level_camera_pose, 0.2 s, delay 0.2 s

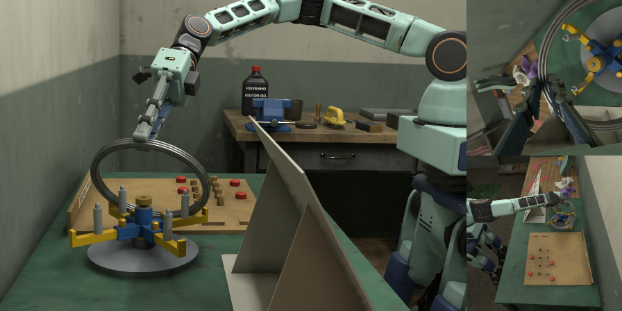R -147 173 944, -23 61 -75, 5 78 62, 14. Base. Camera 1249, 1 21 98, 100 -4 0
R463543486477561425505578562014 B500500500

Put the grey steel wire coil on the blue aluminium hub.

R463544484477565428505575566000
